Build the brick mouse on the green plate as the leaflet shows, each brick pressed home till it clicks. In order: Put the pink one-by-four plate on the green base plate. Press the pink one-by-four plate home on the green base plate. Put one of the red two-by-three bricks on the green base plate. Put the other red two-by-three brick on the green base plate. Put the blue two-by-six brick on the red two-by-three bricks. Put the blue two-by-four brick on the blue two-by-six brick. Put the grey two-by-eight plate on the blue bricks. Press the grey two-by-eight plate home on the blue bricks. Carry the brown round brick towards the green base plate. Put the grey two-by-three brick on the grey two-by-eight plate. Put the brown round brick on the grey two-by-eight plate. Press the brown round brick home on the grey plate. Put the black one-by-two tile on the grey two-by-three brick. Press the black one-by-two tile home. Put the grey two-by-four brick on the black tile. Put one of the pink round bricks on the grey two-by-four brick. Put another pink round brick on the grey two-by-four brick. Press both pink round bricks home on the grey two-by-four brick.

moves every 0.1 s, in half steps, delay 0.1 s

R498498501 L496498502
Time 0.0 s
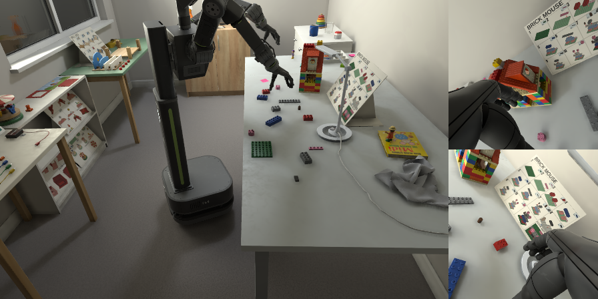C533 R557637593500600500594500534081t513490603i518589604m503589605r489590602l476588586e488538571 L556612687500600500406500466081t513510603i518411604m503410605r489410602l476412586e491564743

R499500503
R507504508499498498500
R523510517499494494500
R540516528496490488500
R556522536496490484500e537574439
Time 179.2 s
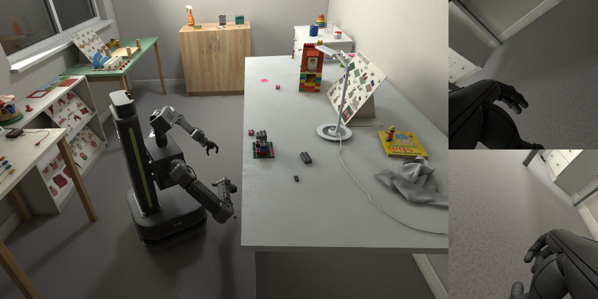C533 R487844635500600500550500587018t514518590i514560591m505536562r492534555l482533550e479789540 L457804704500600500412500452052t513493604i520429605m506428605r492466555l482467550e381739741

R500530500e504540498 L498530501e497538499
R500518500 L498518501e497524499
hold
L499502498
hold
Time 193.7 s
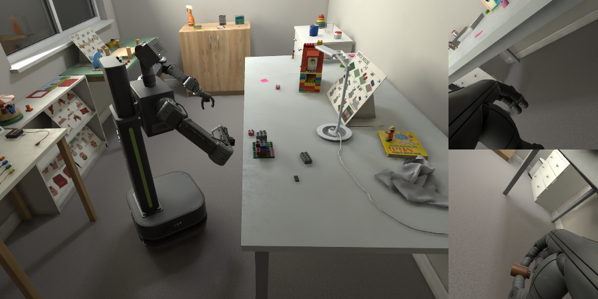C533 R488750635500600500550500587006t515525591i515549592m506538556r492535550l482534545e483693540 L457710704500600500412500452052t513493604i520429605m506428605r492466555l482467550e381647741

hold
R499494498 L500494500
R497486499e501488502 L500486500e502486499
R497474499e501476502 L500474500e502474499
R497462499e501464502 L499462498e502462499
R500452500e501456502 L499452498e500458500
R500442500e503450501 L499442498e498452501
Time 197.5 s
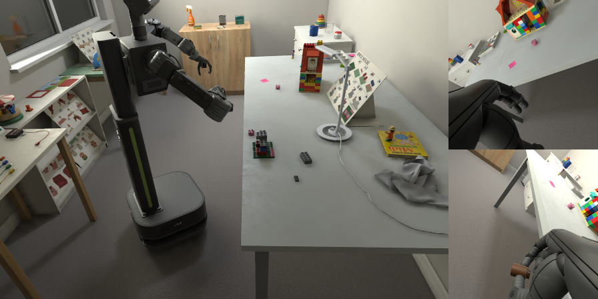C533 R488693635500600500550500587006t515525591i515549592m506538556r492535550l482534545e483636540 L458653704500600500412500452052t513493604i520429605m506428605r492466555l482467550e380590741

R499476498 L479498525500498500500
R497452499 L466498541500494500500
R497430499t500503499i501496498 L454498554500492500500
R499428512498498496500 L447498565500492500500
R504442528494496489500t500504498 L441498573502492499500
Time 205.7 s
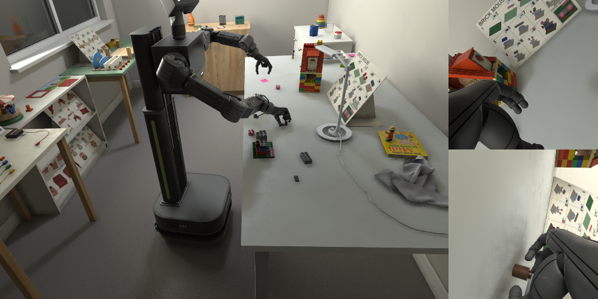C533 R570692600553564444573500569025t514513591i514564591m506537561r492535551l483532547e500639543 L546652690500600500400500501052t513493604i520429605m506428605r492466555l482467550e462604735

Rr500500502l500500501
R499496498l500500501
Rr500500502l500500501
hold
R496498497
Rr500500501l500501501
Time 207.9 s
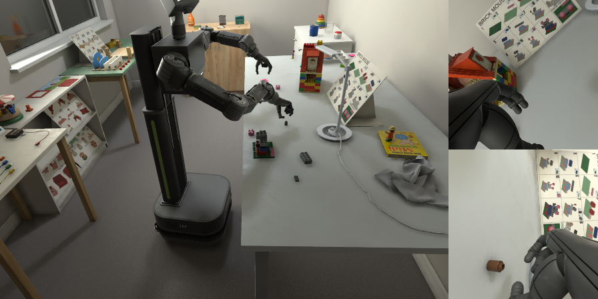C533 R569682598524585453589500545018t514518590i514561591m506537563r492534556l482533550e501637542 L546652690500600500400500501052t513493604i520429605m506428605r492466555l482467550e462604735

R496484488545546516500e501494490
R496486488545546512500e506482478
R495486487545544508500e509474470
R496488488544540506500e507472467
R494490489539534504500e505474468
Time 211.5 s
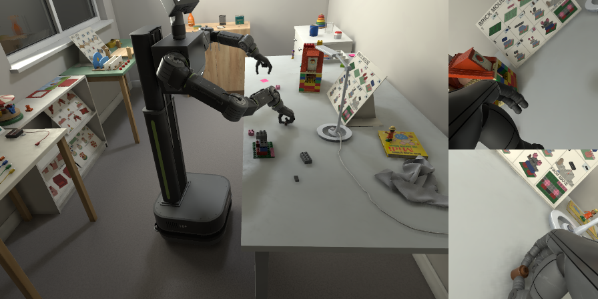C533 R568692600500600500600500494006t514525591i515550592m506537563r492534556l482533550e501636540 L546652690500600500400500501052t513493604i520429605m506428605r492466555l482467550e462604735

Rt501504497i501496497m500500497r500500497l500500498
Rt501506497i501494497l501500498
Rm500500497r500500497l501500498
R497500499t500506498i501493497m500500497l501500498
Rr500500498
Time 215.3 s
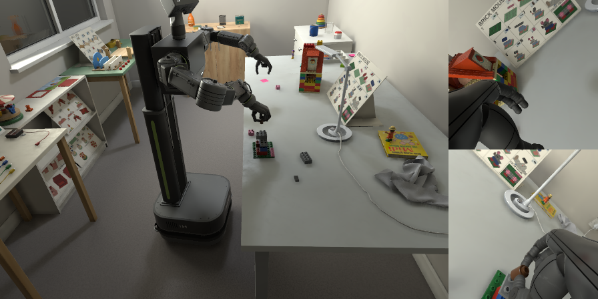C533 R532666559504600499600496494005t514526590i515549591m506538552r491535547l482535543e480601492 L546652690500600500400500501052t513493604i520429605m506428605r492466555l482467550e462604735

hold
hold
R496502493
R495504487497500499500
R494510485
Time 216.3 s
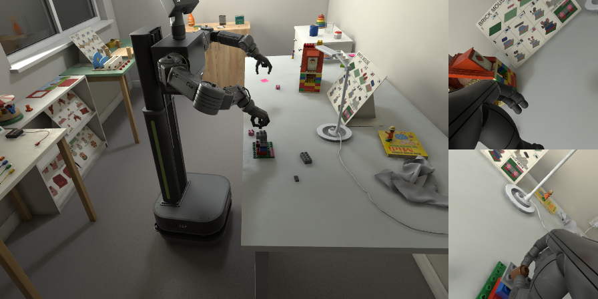C533 R531672556505600497600495494005t514526590i515549591m506538552r491535547l482535543e479604492 L546652690500600500400500501052t513493604i520429605m506428605r492466555l482467550e462604735

R499512498
R499508498
hold
hold
hold
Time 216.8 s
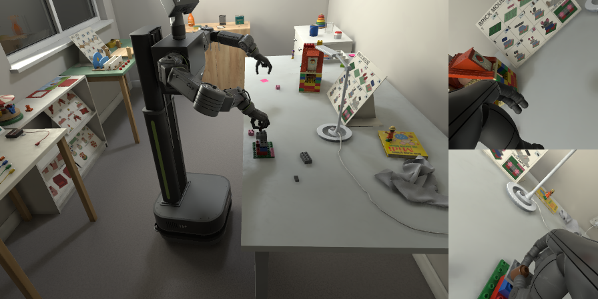C533 R531674556505600497600495494005t514526590i515549591m506538552r491535547l482535543e479605492 L546652690500600500400500501052t513493604i520429605m506428605r492466555l482467550e462604735

R498498501498500496500
R498496501497500495500
R498500501
R497504499
hold
hold
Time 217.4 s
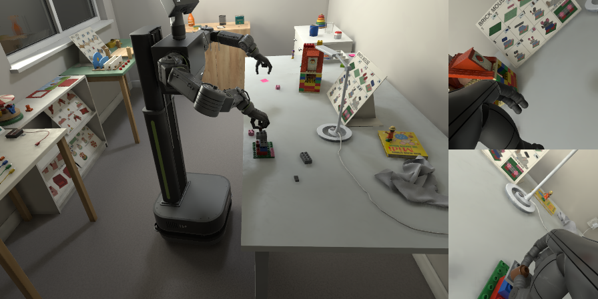C533 R531674556507600496600493494005t514526590i515549591m506538552r491535547l482535543e479606492 L546652690500600500400500501052t513493604i520429605m506428605r492466555l482467550e462604735

hold
R498502501
R498504501
R497506499
R497508499
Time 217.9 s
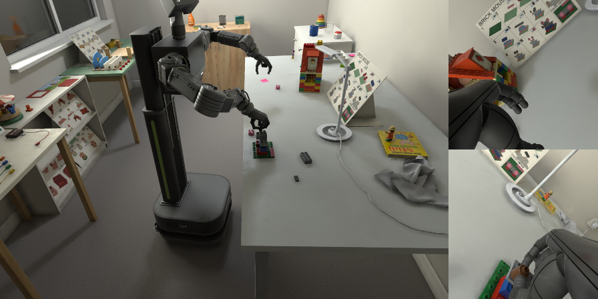C533 R531674556507600496600493494005t514526590i515549591m506538552r491535547l482535543e479606492 L546652690500600500400500501052t513493604i520429605m506428605r492466555l482467550e462604735

R499508498
R499508498
hold
hold
R499504498t501504500i501494497r500501500
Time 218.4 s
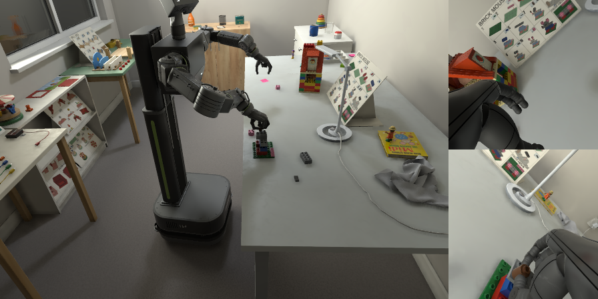C533 R531675556507600496600493494005t514526589i515549591m506538552r491535547l482535543e479606492 L546652690500600500400500501052t513493604i520429605m506428605r492466555l482467550e462604735

R497502499t501503500i501495498
Rt501502500m500500501l500500501
Ri501496498m500500502r500500501
Rt500502500l501499502
Ri500497499m500499502r500499502
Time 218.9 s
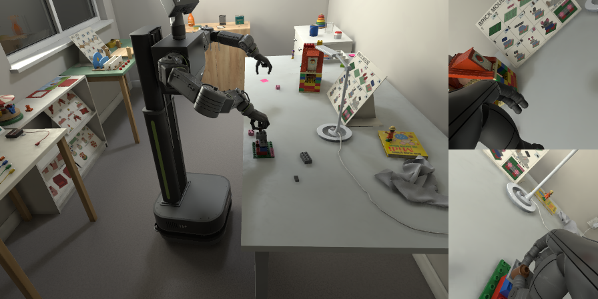C533 R531675556507600496600493494006t515525590i515549591m506538554r491536548l481535543e479606492 L546652690500600500400500501052t513493604i520429605m506428605r492466555l482467550e462604735

Rm500499502
Rr500499502l500500501
Rm500500502l500500501
Rt500501499i500498499m500500501
Rt500501500i500499500m500500499r500500499
Rt500499500i500501500m500500499l500500499
R499500498t500498500i500501500
Rt500498500i500502500
Rt500497500i500503500
Rt499495500i499507500m500500501r500500501l501500501
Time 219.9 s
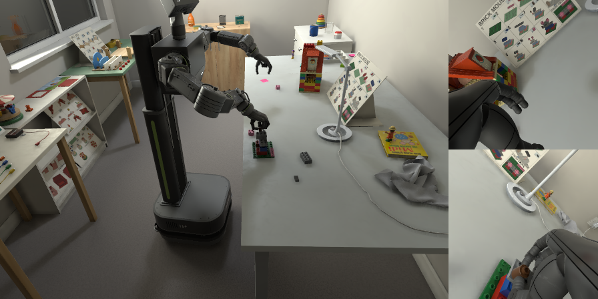C533 R531675556507600496600493494008t515523590i515551591m506537556r491534549l482534545e479607492 L546652690500600500400500501052t513493604i520429605m506428605r492466555l482467550e462604735

Rt499493501i499510500m500500504r500500503l501499502
Rt499496500i499508500m500500505r500500504l501498502
Rr500500504l500499502
Rm499500503r500499502
Rr500500502l500500501
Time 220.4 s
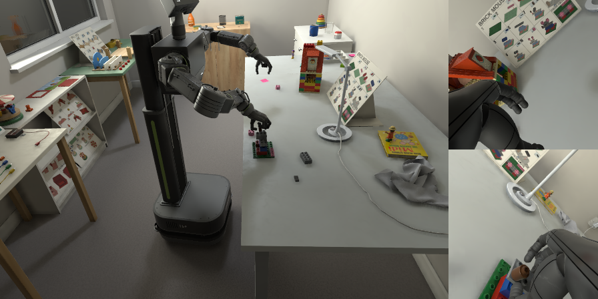C533 R531675556507600496600493494020t514517591i514561591m506537560r492534553l482532547e479606492 L546652690500600500400500501052t513493604i520429605m506428605r492466555l482467550e462604735

Rm500500501l500500501
Rr500500501l500500502
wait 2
R497494499e504490503
R497488499
R497476499
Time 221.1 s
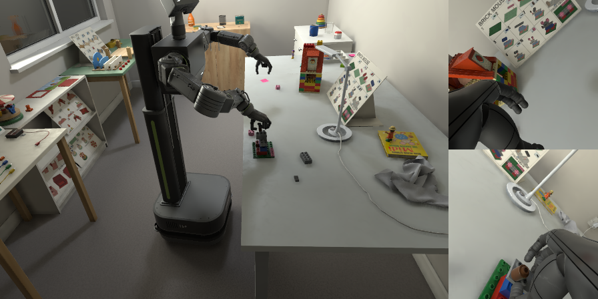C533 R531674556507600496600493494020t514517591i514562591m505536562r492534555l482532549e479606492 L546652690500600500400500501052t513493604i520429605m506428605r492466555l482467550e462603735

R496468497
R496462497
R497460499
R498466501
R498474501
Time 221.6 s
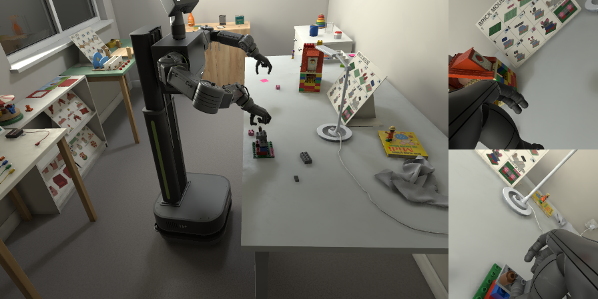C533 R530667556507600496600493494020t514517591i514562591m505536562r492534555l482532549e478602491 L546652690500600500400500501052t513493604i520429605m506428605r492466555l482467550e462603735

hold
R499494498
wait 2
Rt500500501i500501502m500500501
Rt500496506i500507508m499501510
Rt501486513i501517513m498512530
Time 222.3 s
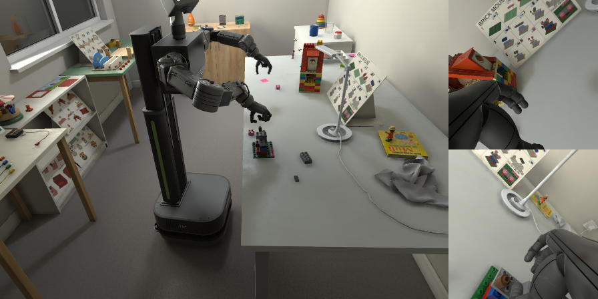C533 R531665556507600496600493494020t514517591i514562592m505536562r492534555l482532549e478601491 L546652690500600500400500501052t513493604i520429605m506428605r492466555l482467550e462603735

Rt501477512i504521510m499531539
Rt501477506i505517504m501548530
Rt498487500i505507501m501536514
Rt498495498i503504499m501523501
Rm501510499
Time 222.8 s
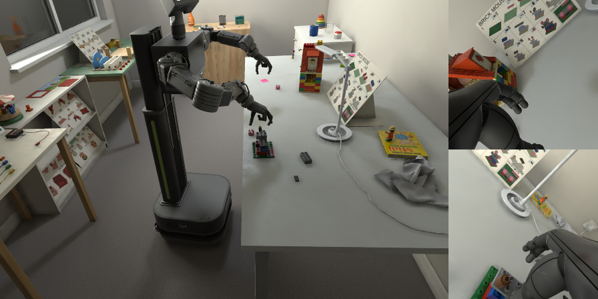C533 R531665556507600496600493494080t514491604i519588605m505579606r492534555l482532549e478601491 L546652690500600500400500501052t513493604i520429605m506428605r492466555l482467550e462603735

hold
Rt500499500
Rm500501500
hold
hold
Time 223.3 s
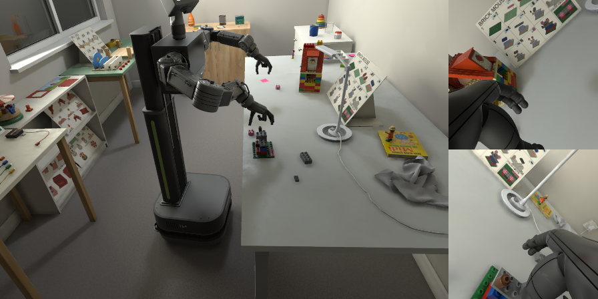C533 R531665556507600496600493494081t513489603i520589604m506589605r492534555l482532549e478601491 L546652690500600500400500501052t513493604i520429605m506428605r492466555l482467550e462603735

R496498497500514500500t500502501i500496502m500498500
R497500495500528500500t500507502i500489502m500493500e525492516
R496500493501544502500t500511501i500485501m500488500e547468532 Le502506499
R499502494502554504500t500512501m500488500e568424554
R498500492502560504500t500511500i500498500m500489500e578394576
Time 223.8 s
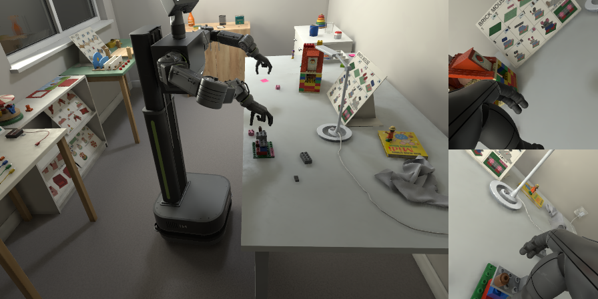C533 R530665556505600496597494476067t513498605i520576606m506580605r492534555l482532549e482599493 L546652690500600500400500501052t513493604i520429605m506428605r492466555l482467550e462603735

R498498488501564502500t500503500i500497500m500495500e573386588
R499496485501566502500t500503500m500496500e560402590
R499496485501568502500t500503500i500499500e547426584
R499498485501568502500t500517499i499494500m500492499r500500498l500501499e537446573
R500500487503566501500t500502500i500499500m499500500r500500501l500500501e530462563
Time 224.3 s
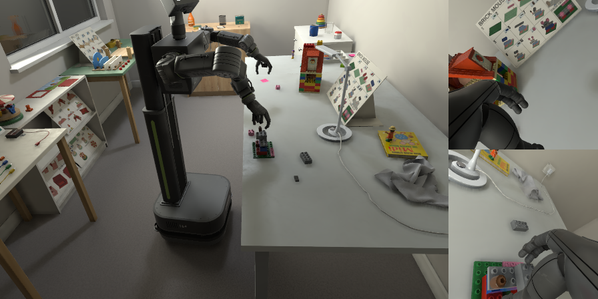C533 R530665553502600496574496433053t513507605i520573606m506571605r492534555l482532549e496579510 L546652690500600500400500501052t513493604i520429605m506428605r492466555l482467550e462604735

R498500488503566501500t500508499i500494499m500496499r500500499l500501500e525472555
R498500488503566501500t500493500i500502500m500504501r500500501l500500501e521478548
R496500488503566501500m500503500e516478546
R496500488503564501500e514476547
R496500488503560501500e510472549
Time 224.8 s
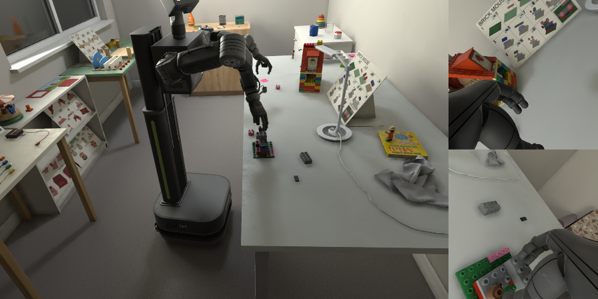C533 R530666551500600499532499405050t513509605i520571606m505571605r492534555l482533550e501572522 L546652690500600500400500501052t513493604i520429605m506428605r492466555l482467550e462604735

R497500490502552499500e510472547
R498502492502542499500e506484533
R499502494502532499500
R498506496
R498508496
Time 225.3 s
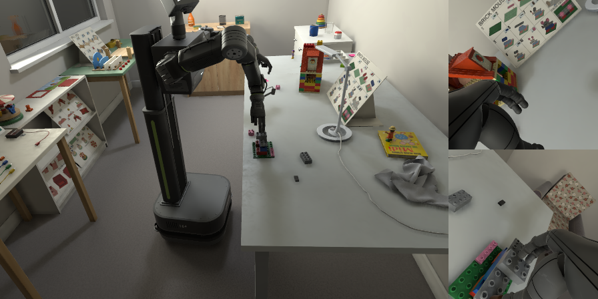C533 R530666549500600500498500400052t513507605i519571606m505572605r492534556l482533550e503568530 L546652690500600500400500501052t513493604i520429605m506428605r492466555l482467550e462604735

R496510497500502500500
R497510499
R497512499
R499514498
R498516496
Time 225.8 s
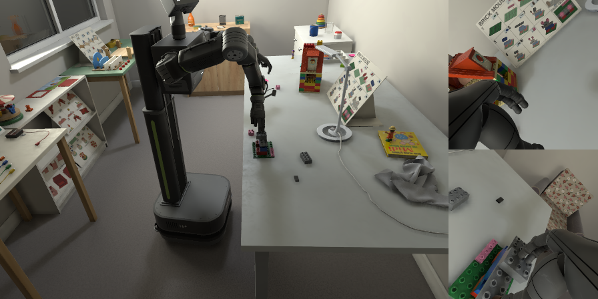C533 R530668549500600501496501400053t513506605i519571606m505572605r492534556l482533550e503569530 L546652690500600500400500501052t513493604i520429605m506428605r492466555l482467550e462604735

R498518496t499502500i501500500
hold
Rt498502500
R498510496t498503500i501500500m500499501
R498502496
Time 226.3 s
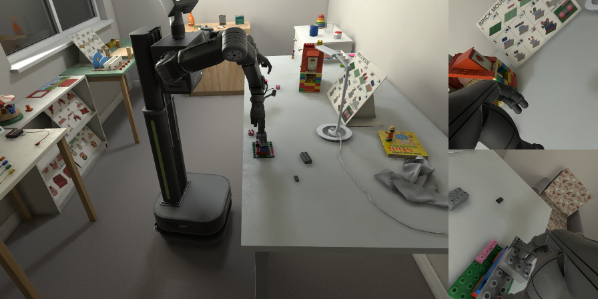C533 R530668549501600500496500400053t514506604i519571605m505572605r492534556l482533550e504569530 L546652690500600500400500501052t513493604i520429605m506428605r492466555l482467550e462604735

R498490496t497503500
R496480497t498503500
R496478500t499501500m501501500
R496486500t501499500
hold
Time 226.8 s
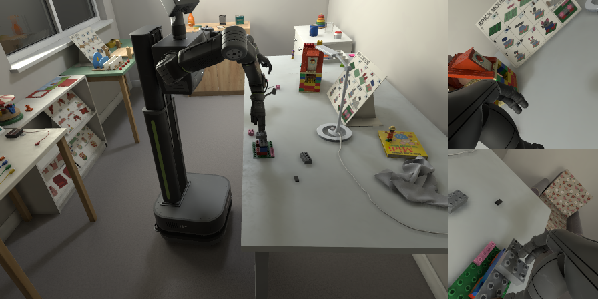C533 R530665549500600500496500400050t511508604i520571605m505571606r492534556l482533550e502568529 L546652690500600500400500501052t513493604i520429605m506428605r492466555l482467550e462604735

hold
hold
Rm499500500
hold
R496504500497500499500
R495510503496500500500
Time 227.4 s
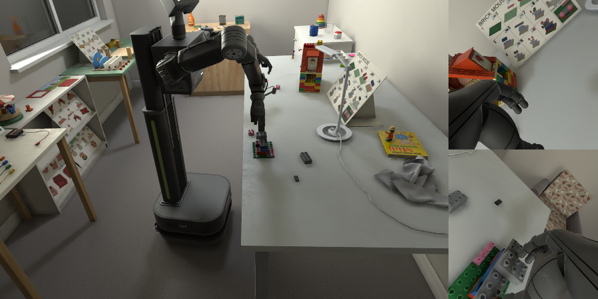C533 R530665549500600500496500400051t512508604i520571605m505572606r492534556l482533550e502567530 L546652690500600500400500501052t513493604i520429605m506428605r492466555l482467550e462604735

R496514502
R498512501
R497508499
R497506499
R499504498
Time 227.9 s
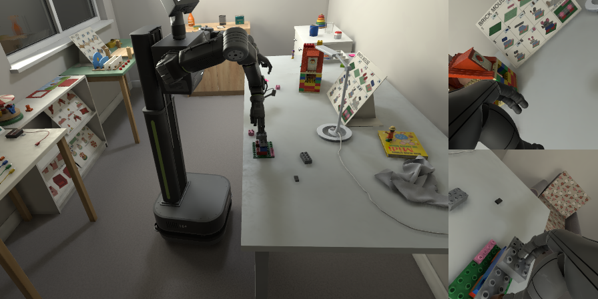C533 R530668549500600498496498400052t512507604i520571605m505572606r492534556l482533550e504569531 L546652690500600500400500501052t513493604i520429605m506428605r492466555l482467550e462604735

R500504496
R502504495
hold
R500504496
Rm501500500
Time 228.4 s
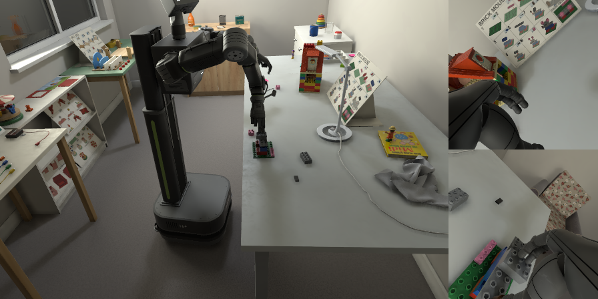C533 R530668549500600499496499400053t512506604i520571605m505571605r492534556l482533550e504570531 L546652690500600500400500501052t513493604i520429605m506428605r492466555l482467550e462604735

hold
hold
R498506496t501502500
R498508496
R499510494
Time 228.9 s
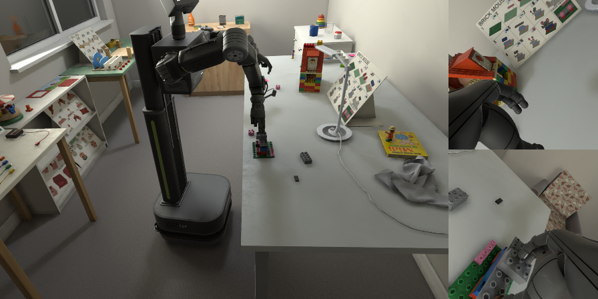C533 R530668549500600499496499400052t512506604i520571605m505571605r492534556l482533550e504570531 L546652690500600500400500501052t513493604i520429605m506428605r492466555l482467550e462604735

R499512494
Rm500501500
Rt501503501
Rt501504501m500502500
hold
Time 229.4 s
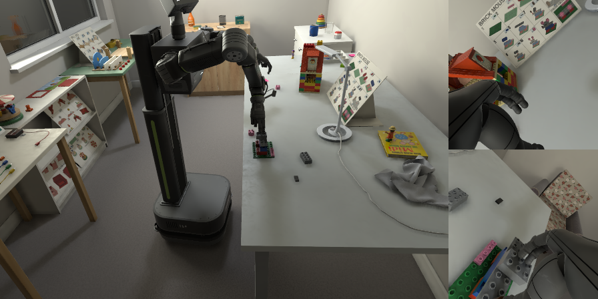C533 R530668548500600499496499400053t512505604i520571605m505570605r492534556l482533550e504570530 L546652690500600500400500501052t513493604i520429605m506428605r492466555l482467550e462604735

Rm500503501
Rt502505501
R498514496m500500501
R498516496t502506501m500499500
Rt503506500
Rt503507500
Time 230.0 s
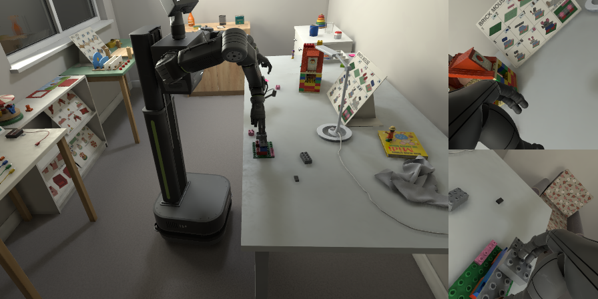C533 R530668548501600500496500400054t512505605i520571605m505573606r492534556l482533550e503570529 L546652690500600500400500501052t513493604i520429605m506428605r492466555l482467550e462604735

R499510498
R497506499t503508500m500499499
R498504501t503508500
R498500501496500500500t503509500
R498498501
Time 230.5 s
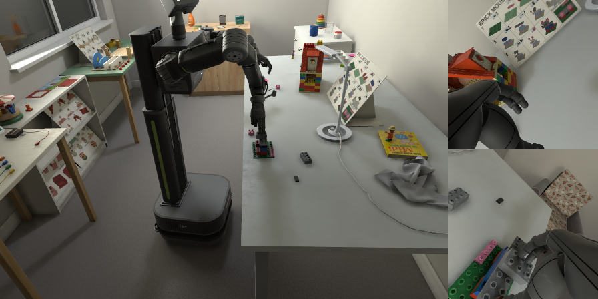C533 R530668549500600500496500400053t512507604i520572605m505572605r492534556l482533550e504570530 L546652690500600500400500501052t513493604i520429605m506428605r492466555l482467550e462604735

R498494501t503507500
R498484501e499486510
R497476499t500499500m501499500
R497478499t498495500m500500501
Rt498494500
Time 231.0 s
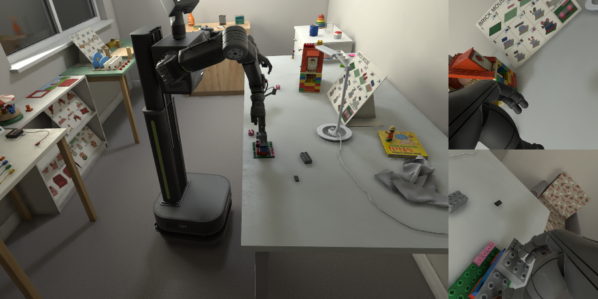C533 R530665549500600498496498400047t515512604i520572605m506571605r492534556l482533550e503568531 L546652690500600500400500501052t513493604i520429605m506428605r492466555l482467550e462604735

hold
hold
hold
R500500491t499503500i500497500m500497500
R502500483t500505500i500495500m500495500
R505502475502500499500t500505500i500495500m500495500
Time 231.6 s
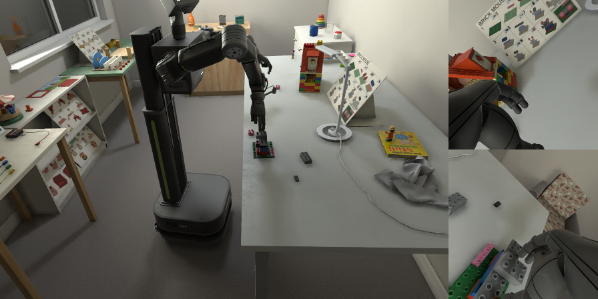C533 R530664549500600498496498400051t513508604i520571605m505571606r492534556l482533550e503567531 L546652690500600500400500501052t513493604i520429605m506428605r492466555l482467550e462604735

R505502472t500505500i500495500m500495500
R505504472503498501500t500504500i500495500m500494500
R506502477t500504500i500495500m500494500
R503502485t500504500i500495500m500494500
R500502491t500504500i500495500m500494500
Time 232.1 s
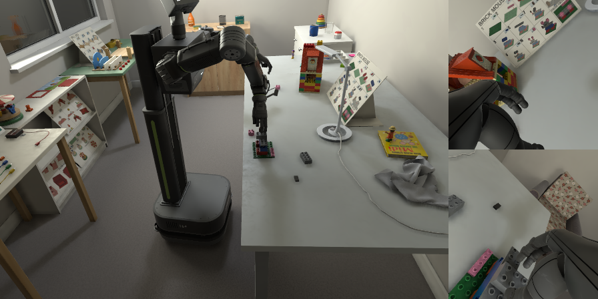C533 R532665543500600499497499400035t513515605i520563605m505562606r492534556l482533550e501567527 L546652690500600500400500501052t513493604i520429605m506428605r492466555l482467550e462604735

R498504496t500504500i500495500m500494500
R497504499t500504500i500495500m500494500
R497506499t500504500i500495500m500494500
R497506499t500505500i500495500m500494500
Rt500505500i500494500m500494500
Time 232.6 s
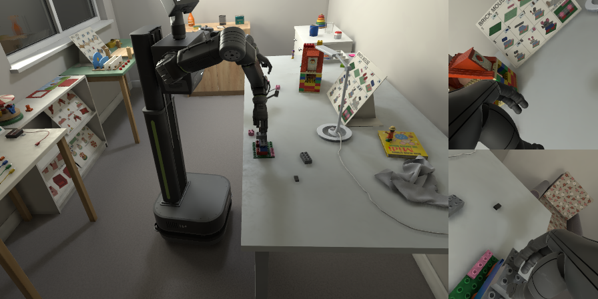C533 R532666543500600500497500400021t513521605i520555605m505553606r492534556l482533550e501568526 L546652690500600500400500501052t513493604i520429605m506428605r492466555l482467550e462604735

Rt500505500i500494500m500494500
Rt499505500i500494500m500494500
Rt499505500i500494500m500495499
Rt500505500i499494500
Rt500505500
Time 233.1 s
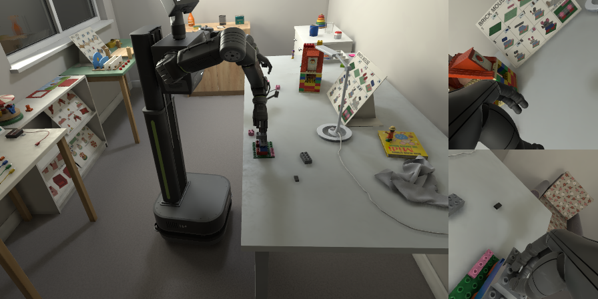C533 R532667543500600500497500400004t512528605i521546606m505543606r492534556l482533550e501568526 L546652690500600500400500501052t513493604i520429605m506428605r492466555l482467550e462604735

Rt500506500m500499500
Rt500506500
Rt501506498i500497499m500497499
Rt501512495i499494497m500494497r500500498l500500498
Rt502517492i498491496m499492495
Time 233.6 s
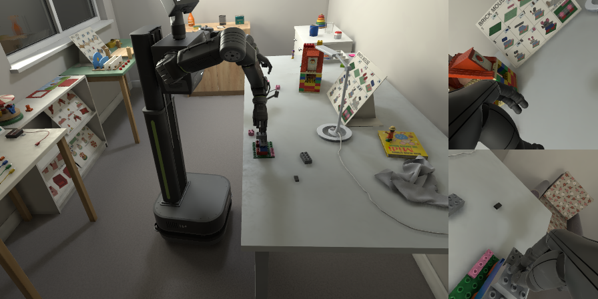C533 R532667543500600500497500400000t513535605i520542606m505542605r492534556l482533550e501568526 L546652690500600500400500501052t513493604i520429605m506428605r492466555l482467550e462604735

Rt505534478i494483490m498483488r500500497l501500498
Ri494483491m498484489l501501498
Rt505530480r500500498
R498504501t505527482r500500498l500500498
R499508503r500500498l500500498
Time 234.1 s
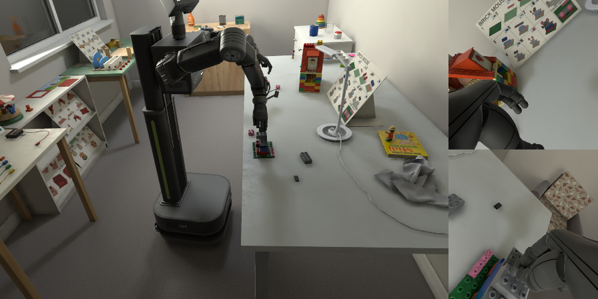C533 R532667543500600500497500400000t513542602i520539604m505539604r492534552l483534547e501568526 L546652690500600500400500501052t513493604i520429605m506428605r492466555l482467550e462604735

R499512503r500500498
R498512501r500500498l500500498
R497512499r500501498l500501498
R496512497t505526483i494484491m498485490r500501498
R496516497t504522487i495486493m499487493
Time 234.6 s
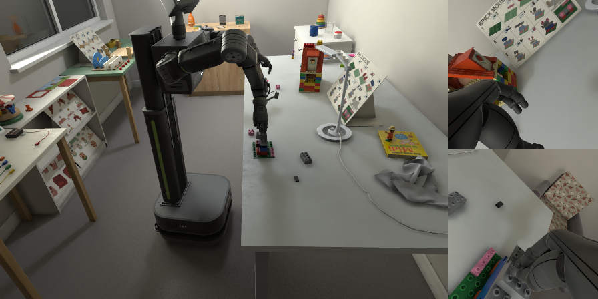C533 R532669543500600499497499400000t513542602i520539604m505539604r492534549l482534544e503570527 L546652690500600500400500501052t513493604i520429605m506428605r492466555l482467550e462604735

R496520497t503517491i496488494m499490495r500501499
Rt502512495i496491496m499492497r500501500l500500501
R497520499t501506497i498494497m500495498r500500501
R499520498t500501499i499496498m500498499r500500503l500499502
R501520497502500499500t500502499r500499503l500499503
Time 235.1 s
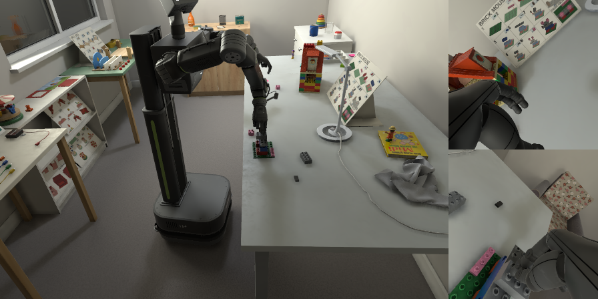C533 R532669543500600499497499400000t513540603i520540605m506539604r492535548l482535544e503570527 L546652690500600500400500501052t513493604i520429605m506428605r492466555l482467550e462604735

hold
R499518498r500500502
R499510498
R497500499r500500501l501500501
R497490499
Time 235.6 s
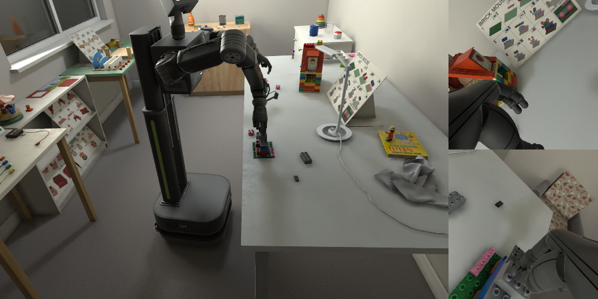C533 R532669543500600500497500400000t513539602i520539604m505539604r492535552l482534547e502570527 L546652690500600500400500501052t513493604i520429605m506428605r492466555l482467550e462604735

R497480499e495482503
R497470499i499498499m499499499
R498466496500498500500t501504499i499499500
R504476482502486499500t501506498i499498499m500498499
R515488465503472501500t501507498m500497499
